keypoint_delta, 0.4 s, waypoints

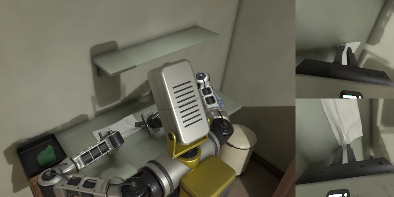R -25 896 952, -40 71 58, -40 -71 59, 14. L -220 895 823, -40 71 58, -40 -71 58, 14. Base. Camera 917, 0 60 80, 100 0 0

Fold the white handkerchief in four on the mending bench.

R507495489500501501500501501 L507496490
